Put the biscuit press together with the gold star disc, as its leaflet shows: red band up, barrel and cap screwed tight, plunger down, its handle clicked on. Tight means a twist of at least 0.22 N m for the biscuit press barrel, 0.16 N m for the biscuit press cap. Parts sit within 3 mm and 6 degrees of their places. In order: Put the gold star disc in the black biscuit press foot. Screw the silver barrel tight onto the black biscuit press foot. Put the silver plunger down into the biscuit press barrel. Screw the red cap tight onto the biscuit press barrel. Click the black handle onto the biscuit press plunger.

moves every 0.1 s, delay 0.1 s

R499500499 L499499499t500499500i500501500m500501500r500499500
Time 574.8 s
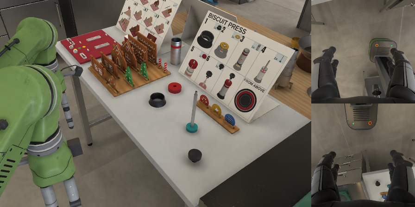C540 R456622327500600499460500591126t518426647i518574647m482574647r482426647e427588261 L428641410499600500541500409126t518574647i518426647m482426647r482574647e386600348

R505500499500495500500t500506500i500494500m500494500r500506500 L503498500500503500500t500494500i500506500m500506500r500494500
R514501500500488500500t500512500i500489500m500489500r500511500 L510496502500508500500t500488500i500512500m500512500r500488500e505496506
R524501501500479500500t500511500i500489500m500489500r500511500 L519492504500514500500t500489500i500512500m500512500r500488500
R532502502500472500500t500509499i500489499m500489499r500510499e512501513 L528489506500521500500t500491500i500511500m500511500r500489500
R536503503500468500500t500506500i500489500m500489500r500511500e515504516 L534487508500525500500t500494500i500511500m500511500r500489500
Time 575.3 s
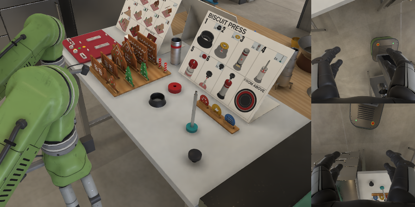C540 R463623328500600499439501579108t518438647i518562647m482562647r482438647e429587263 L434639411499600500526500403107t518562647i518439647m482439647r482561647e388598351

R537503503500467500500t500505500i500489500m500489500r500511500e516501515 L538485508500528499500t500495500i500511500m500511500r500489500
R537502502501467499500t500506500i500488500m500488500r500512500 L538484507500529499500t500495500i500511500m500511500r500489500
R536502501501467499500t500507500i500489500m500489500r500511500 L537485506500529500500t500493500i500511500m500511500r500489500
R536502501501466499500t500508500i500489500m500489500r500511500 L536485505501528499500t500492500i500511500m500511500r500489500
R537503502500466499500t500508500i500488500m500488500r500512500 L535486505501526499500t500491500i500505500m500505500r500495500
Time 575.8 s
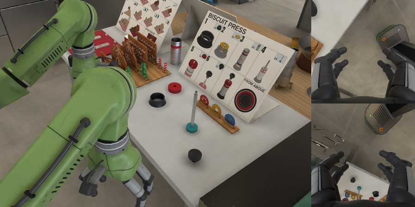C540 R484625329499600499404500529082t518448647i518545647m482545647r482454647e438586272 L455631416498600500473500404082t518552647i518455647m482455647r482545647e402594363

R537503502500467499500t500508500i500488500m500488500r500512500 L530488505500522499500t500491500i500505500m500505500r500495500
R537503502501467499500t500509500i500488500m500488500r500512500 L522491504500516499500t500491500
R537503502501467499500t500509500i500488500m500488500r500512500 L512495502500509499500t500500499i500507499m500507499r500493499
R536504502501467499500t500511500i500490500m500490500r500511500 L503497500t500489498i500522496m500522496r500478496
R532503502501470498500t500512500i500494500m500494500r500506500 L499498499t500498500i500503500m500503500r500497500
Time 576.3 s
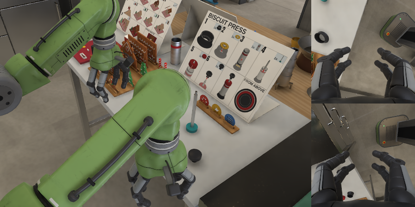C540 R505627331499600499406499467051t518461647i518528647m482528647r482471647e450581279 L467627419499600500445500417063t518542647i518463646m482463646r482537646e412590370

R525501502501477498500t500512500i500496500m500496500r500504500 Li500494501m500494501r500506501
R515500501501486499500t500501499i500497499m500497499r500503499
R506500500501494499500t500508498i500485496m500485496r500515496 Lt500501500
Rt500503500i500499500m500499500r500501500
Ri500503501m500503501r500497501
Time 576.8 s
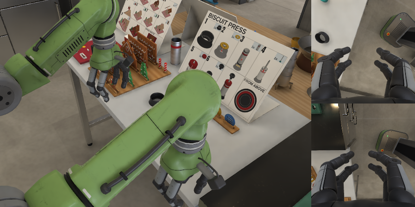C540 R515628332500600500420500440027t518474646i518517645m482517645r482483645e457578283 L467627419500600501445500416061t518539647i518461647m482461647r482538647e412591370

Rt500501500i500502500m500502500r500498500
Rt500501501i500504501m500504501r500496501
R499499499t500501500
R498499498i500503501m500503501r500497501 L499498498
hold
hold
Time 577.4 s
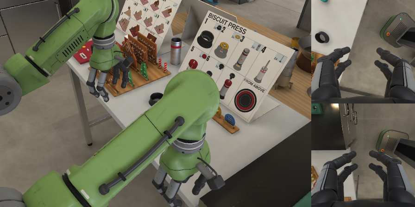C540 R515628332501600500420501441030t518477647i518523647m482523647r482477647e457578283 L467627419500600501445500416062t518539647i518461647m482461647r482539647e412590370

hold
hold
B501502500
B504507500
B508515500
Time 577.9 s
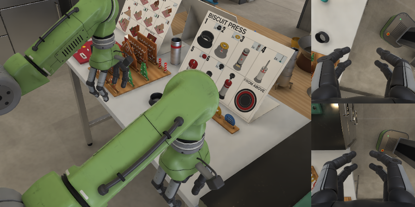C540 R515628333501600500419501441030t518477646i518523647m482523647r482477647e457578284 L467627419500600501445501416062t518539647i518461647m482461647r482539647e412590371

B513522500
B517529500
L499502504 B520536500
B524542500
B527547500
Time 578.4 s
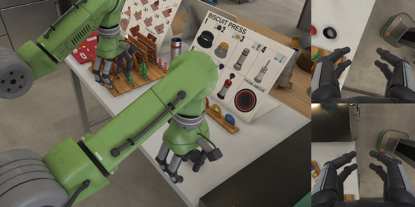C540 R517628350501600500419501441030t518477646i518523647m482523647r482477647e459578298 L469627436500600501445500416062t518539647i518461647m482461647r482539647e413590385

B529551500
B531555500
B533558501
B534560501
B534561500
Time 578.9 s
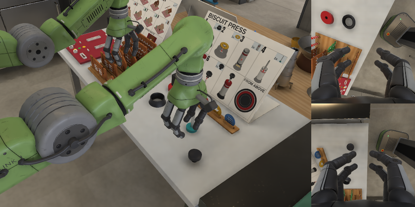C540 R520628384501600500420501441030t518477646i518523647m482523647r482477647e462578331 L472627470500600501445500416062t518539647i518461647m482461647r482539647e417590417

B534561500
B534560500
R499499498 B534559500
B532557500
B530553500
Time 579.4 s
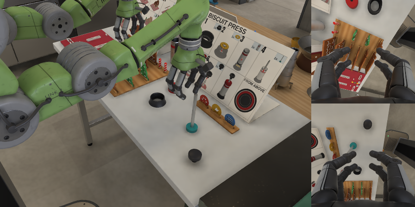C540 R523628422501600500420501441030t518477646i518523647m482523647r482477647e465578368 L475627508500600500445500416062t518539647i518461647m482461647r482539647e420590455

B528548500
B525543500
B521538501
B518532500
B514525500
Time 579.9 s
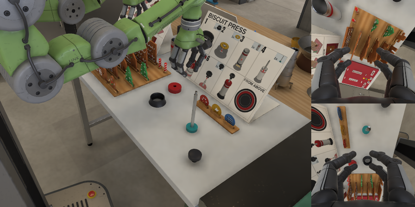C540 R526628450501600500420500440030t518477646i518523647m482523647r482477647e468578397 L478627536500600500445500416062t518539647i518461647m482461647r482539647e423590484

B510518500
B506511500
hold
hold
R505505495
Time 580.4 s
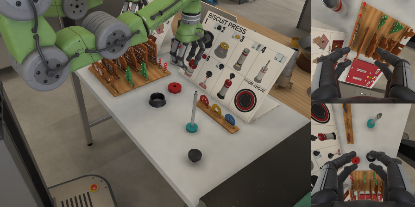C540 R527628457501600500420501441030t518477646i518523647m482523647r482477647e469578407 L479627543500600500445500416062t518539647i518461647m482461647r482539647e424590494

R512513495
R521524495
R531532493
R538540489
R541543485
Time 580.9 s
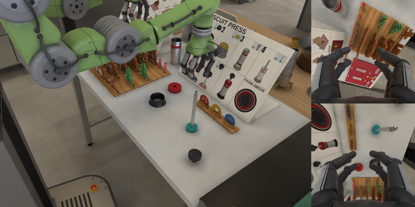C540 R541642454500600499420499440030t518477646i518523647m482523647r482477647e479582409 L479627543500600500445500416062t518539647i518461647m482461647r482539647e424590494

R538541485
R534535487
R525525490
R517515493
R507507497
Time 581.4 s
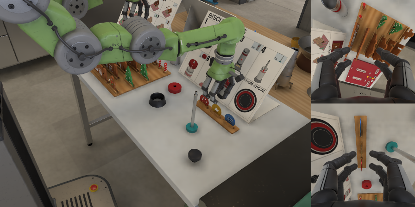C540 R556659449500600499420499441030t518477646i518523647m482523647r482477647e490583411 L479627543500600501445500416062t518539647i518461647m482461647r482539647e424590494

hold
R499500499
hold
R499499498
hold
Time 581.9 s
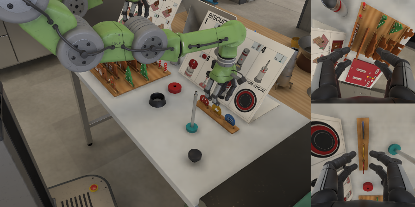C540 R558660448501600500420501441030t518477646i518523647m482523647r482477647e492583411 L479627543500600501445500416062t518539647i518461647m482461647r482539647e424590494

hold
hold
hold
R499499500
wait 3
R497506501
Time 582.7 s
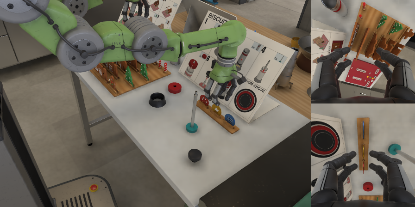C540 R558660449501600500420501441030t518477646i518523647m482523647r482477647e492583411 L479627543500600501445500416062t518539647i518461647m482461647r482539647e424590494

R496513503
R496519503
R497521501501499500500
R497520500
R499515499
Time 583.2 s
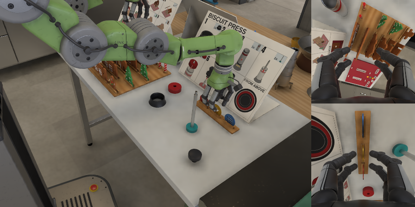C540 R557669450500600500420500440030t518477646i518523647m482523647r482477647e493584412 L479627543500600501445500416062t518539647i518461647m482461647r482539647e424590494

R499508499500500499500
hold
hold
hold
hold
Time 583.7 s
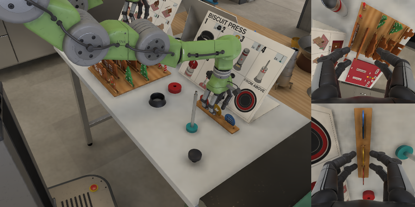C540 R556672450501600500420501440030t518477646i518523647m482523647r482477647e493585413 L479627543500600501445500416062t518539647i518461647m482461647r482539647e424590494

R500499497
R501499495
R501499495
R500499495
hold
hold
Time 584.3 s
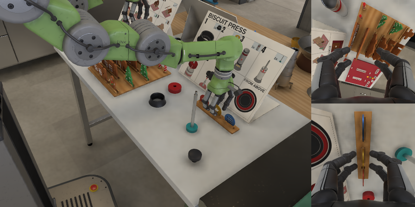C540 R557672449501600500420501440030t518477646i518523647m482523647r482477647e494585412 L479627543500600501445500416062t518539647i518461647m482461647r482539647e424590494

R499499499
hold
hold
Rt500502500i500497500m500497500r500503500
Rt500505500i500495500m500495500r500505500
Ri500495500m500495500r500505500
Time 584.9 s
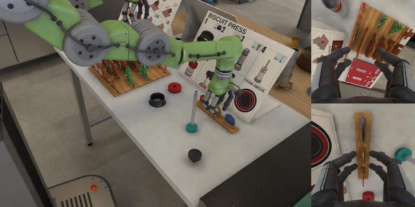C540 R558672449501600500420501440028t518478646i518522647m482522647r482478647e494585412 L479627543500600501445500416062t518539647i518461647m482461647r482539647e424590494

Rt500504500i500494500m500494500r500506500
Rt500504500i500494500m500494500r500506500
Rt500504500i500494500m500494500r500506500
Rt500504500i500494500m500494500r500506500
Rt500504500i500494500m500494500r500506500
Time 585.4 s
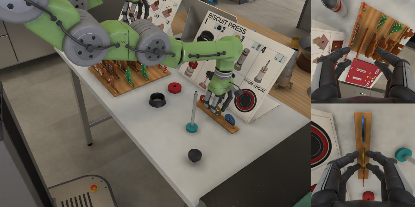C540 R557672448501600500420501440013t518485646i518513647m482513647r482487647e494585412 L479627543500600501445500416062t518539647i518461647m482461647r482539647e424590494

Rt500504501i500494500m500494500r500506500
Rt500504501i500494500m500494500r500506500
Rt500505500i500495500m500495500r500505500
Rt500506499i500499499m500499499r500501499
Rt500503499i500495498m500496498r500505498
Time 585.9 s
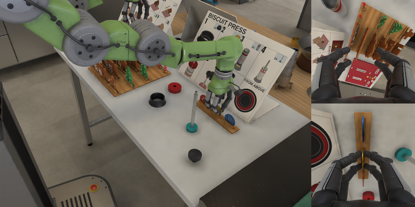C540 R557672449501600500420501440001t518491647i518508648m482507648r482492648e494585412 L479627543500600501445500416062t518539647i518461647m482461647r482539647e424590494

Rt500505497i500490495m500490495r500510495
Rt500507496i500485493m500485493r500515493
Rt500508496i500485493m500485493r500516493
hold
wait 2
R499491499
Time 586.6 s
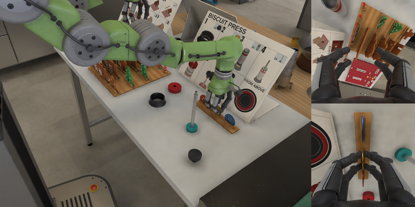C540 R557672448501600500420501440000t518493646i518506647m482506647r482493647e494585412 L479627543500600501445500416062t518539647i518461647m482461647r482539647e424590494

R499482499
R498475502500501500500
R496469507500502500500
R493462519500505500500
R485461529500508501500e496483515 Le502501501
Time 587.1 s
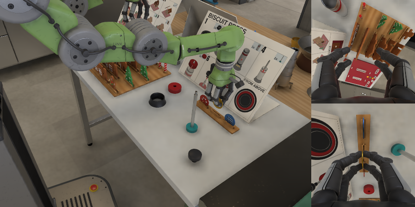C540 R557660451502600500418502442000t518492646i518506647m482506647r482493647e491583412 L479627543500600501445500416062t518539647i518461647m482461647r482539647e424590494

R467472523500510501500
R449487510499510501500
R439499496499510501500
R439506488500510500500
R446519477500510501500
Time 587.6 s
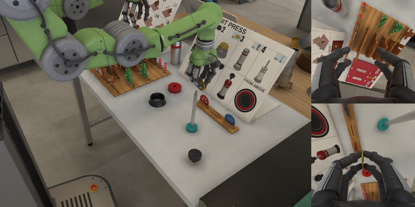C540 R537650458502600500410501456000t518492646i518506647m482506647r482493647e476587410 L479627543500600500445500416062t518539647i518461647m482461647r482539647e424591494

R455530469500510502500
R466536468500509502500
R474538471499508501500
R484533482
R492527492500502501500
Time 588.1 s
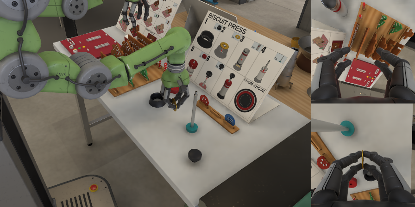C540 R515666444501600500404501473000t518492646i518506647m482506647r482493647e456601395 L479627543500600500445500416062t518539647i518461647m482461647r482539647e424591494

R495519497
R494513497
R492507497
R491504497
R493504497
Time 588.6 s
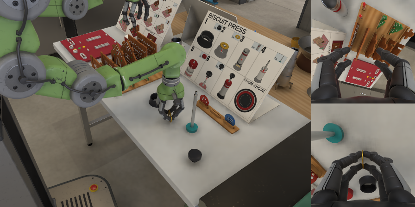C540 R512675441501600500403501475000t518493646i518506646m482506647r482493647e453604392 L479627543500600501445500416062t518539647i518461647m482461647r482539647e424591494

hold
hold
R497505498t500506497i500490495m500489495r500511495
R495507498t500502500i500496499m500496499r500504499
R494509497t500499500i500501500m500501500r500499500
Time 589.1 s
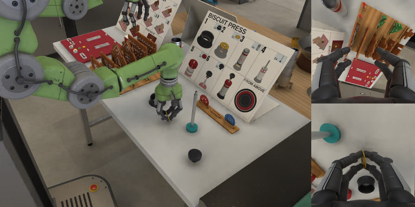C540 R511675441501600500403501475000t518493646i518507647m482507647r482493647e452605392 L479627543500600501445500416062t518539647i518461647m482461647r482539647e424591494

R494510497t500498501r500498501
R494508497500500500500t500498500i500500499m500500499r500498500
R493506497t500497500i500500499m500500499r500499500
R492506496t500493500i500505499m500504498r500494499
R491504496t500487501i500511499m500510498r500489499
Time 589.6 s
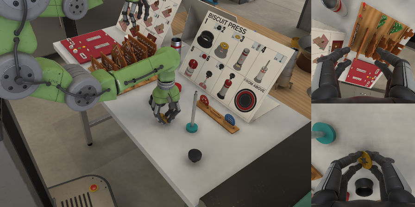C540 R509678441502600500403502474005t518490646i518511648m482512648r482489648e450606391 L479627543500600501445500416062t518539647i518461647m482461647r482539647e424591494

R493495497t500480500i500519498m500516498r500482498
R494487499t500479500i500519499m500517500r500480499
R496484499t500483500i500518500m500517500r500482500
R497485499t500488500i500515500m500516500r500485500
R499490499t500494500m500511500
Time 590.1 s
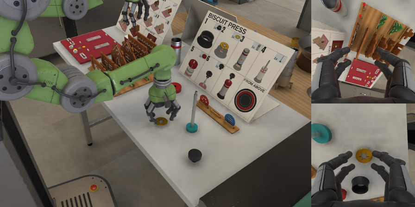C540 R505675440501600500403501474051t518465646i518532646m482530646r482468646e448605389 L479627543500600501445500416062t518539647i518461647m482461647r482539647e424591494

R500496499i500505500r500495500
hold
hold
hold
hold
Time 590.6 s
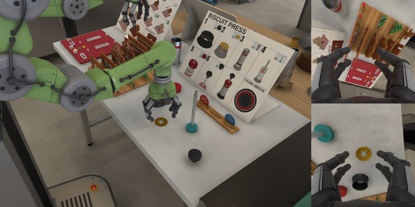C540 R505672440501600500403501474066t518459646i518541646m482541646r482459646e448604389 L479627543500600501445500416062t518539647i518461647m482461647r482539647e424591494

Rt500498501i500502501m500502501r500499501
Rt500490502i500510502m500510502r500491502
Rt500480502i500521502m500521502r500479502
Rt500475500i500527500m500527500r500472500
Rt500480499i500523498m500524498r500476498
Rt500488499i500514498
Rt500492499
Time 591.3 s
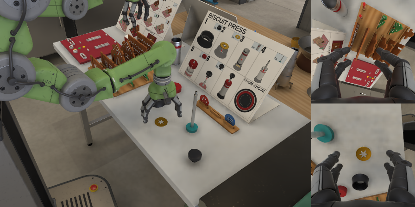C540 R505672440501600500403501474124t518431648i518570647m482571648r482429647e448604389 L479627543500600501445500416062t518539647i518461647m482461647r482539647e424591494

Rt500495499
Rt500498499
R499500499t500509500i500494500m500494500r500506500
R499502499t500513500i500489500m500489500r500511500
R499503499t500511500i500489500m500489500r500512500
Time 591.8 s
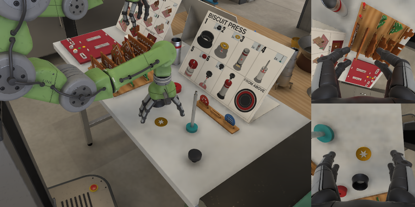C540 R505672440501600500403501474126t518427647i518573647m482573647r482428647e448604389 L479627543500600501445500416062t518539647i518461647m482461647r482539647e424591494

R499503499t500508499i500490499m500490499r500511499
R499503498t500506500i500490500m500489500r500511500
R499503498t500505500i500489500m500489500r500512500
R499503499t500505500i500488500m500488500r500512500
R499503499t500506500i500489500m500489499r500512497
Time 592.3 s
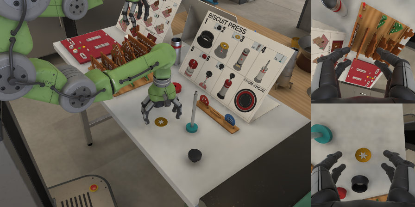C540 R505674439501600500403501474097t518443647i518555647m482554647r482446647e448605389 L479627543500600501445500416062t518539647i518461647m482461647r482539647e424591494

R498503499t500508500i500489495m500489494r500512492
R498503499t500508500i500489490m500488489r500513487
R499502499t500509498i500489486m500491489r500505493
R500502499t500509494i500496493m500496493r500504493
R499505499t500509491i500497494m500497495
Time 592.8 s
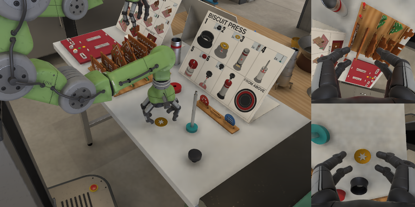C540 R505676439501600500403501474066t518454647i518536638m482536637r482466636e447606388 L479627543500600501445500416062t518539647i518461647m482461647r482539647e424591494

R499508499t500509489
R499511499t500504494
R499512499t500503495
R499513499t500502498i500498499m500499499r500502499
R499512500t500504501i500492498m500493497r500507497
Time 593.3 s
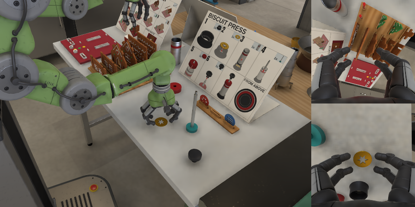C540 R504681439501600500403500474052t518465635i518533632m482533632r482467632e448607389 L479627543500600501445500416062t518539647i518461647m482461647r482539647e424591494

R499509500t500501499i500500501m500501500r500499500
Ri500502501r500498501
Rt500498499
Rt500498500i500505501
Rm500504501
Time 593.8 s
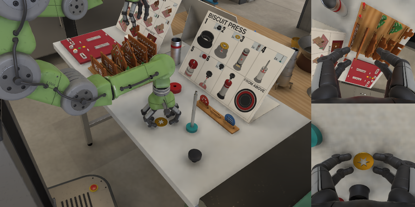C540 R505683440502600500403502474046t518468632i518529631m482530631r482469631e448608389 L479627543500600501445500416062t518539647i518461647m482461647r482539647e424591494

Ri500505502m500504502r500498501
Ri500505502m500504502r500497501
Rt500505499i500496500m500495500r500503499
Ri500495500r500504499
Rm500495500
Rt500505500i500495500m500495500r500505500
Rt500505500i500496500m500495500r500505500
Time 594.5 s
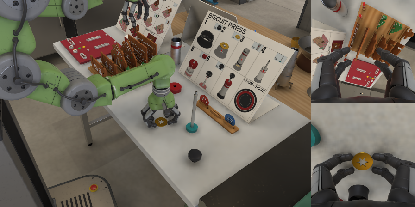C540 R504684440501600500403501474040t518472630i518527630m482527630r482471630e448608389 L479627543500600501445500416062t518539647i518461647m482461647r482539647e424591494

Ri500496501
Ri500496501m500496501r500504501
Rt500497501i500496501m500501501r500504501
Rt500499500i500498500m500498500r500502500
R498502498t500501499i500496498m500495498r500504498
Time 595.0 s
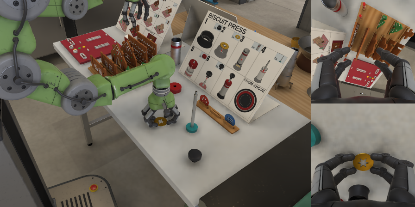C540 R505684440501600500403501474032t518475631i518523630m482524630r482476631e448608389 L479627543500600501445500416062t518539647i518461647m482461647r482539647e424591494

R498501498
R499499498t500502499r500505498
R499498498
R499497498
R499496499
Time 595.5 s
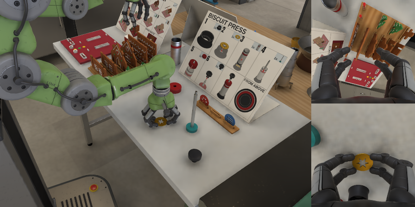C540 R505684439501600500403501474031t518475630i518522629m482522630r482476630e448608389 L479627543500600501445500416062t518539647i518461647m482461647r482539647e424591494

R499494499
R500495499
hold
hold
hold
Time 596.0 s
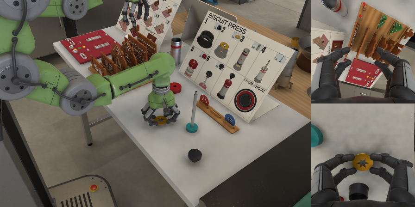C540 R505682439501600500403501474031t518475630i518522629m482522630r482476630e448607389 L479627543500600501445500416062t518539647i518461647m482461647r482539647e424591494

hold
R499493499
R499485500500501500500
R498479509500504500500
R497476520500509500500
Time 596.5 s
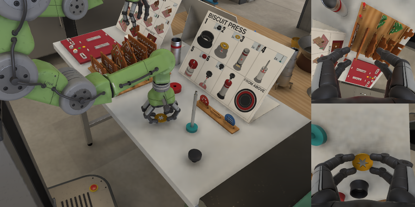C540 R504676441501600500403501477031t518475630i518522629m482522630r482476630e448606389 L479627543500600501445500416062t518539647i518461647m482461647r482539647e424591494

R497477536499514500500
R497482548499518500500
R497493550500518500500i500497499
R497502544501516500500
R497506532501512500500
